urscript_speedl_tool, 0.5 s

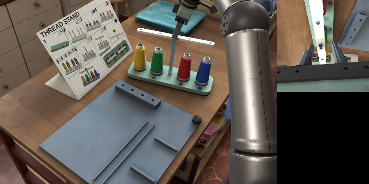R 155 521 899, -23 97 7, -32 0 -95, 43. Base. Camera 762, 1 68 73, 100 -1 0

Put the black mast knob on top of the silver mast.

speedl(in_tool([0.091, 0.139, -0.024, -0.06, 0.15, -0.29]), a=5)
rq_move(156)
set_base([0.000, 0.000, 0.000])
